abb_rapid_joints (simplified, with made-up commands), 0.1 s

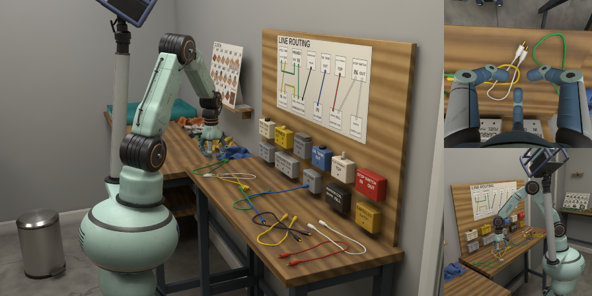R joints -42 20 112 -7 42 -14, 319 300 85, 0 0 -100, 47 88 0, 33, tips 0 -24 132, 21 13 133, -21 12 132. Torso joints 280. Base. Camera -287 -1497 714, 32 90 -29, 94 -35 -2
MoveAbsJ [-42.3,19.9,112.4,-7.4,42.3,-14.2], v10, fine, tool0;
g_MoveTo 32.9;
Set_thumb [0.0,-24.4,132.2];
Set_index [21.0,12.5,132.6];
Set_middle [-21.3,12.3,132.4];
Set_torso [280.0];
Set_base [0.0,0.0,0.0];

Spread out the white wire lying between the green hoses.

MoveAbsJ [-42.9,21.4,114.8,-8.1,38.5,-13.3], v150, fine, tool0;
g_MoveTo 33.4;
Set_thumb [0.0,-24.5,132.2];
Set_index [21.5,12.4,132.5];
Set_middle [-21.4,12.3,132.3];
Set_base [0.0,-0.1,0.0];
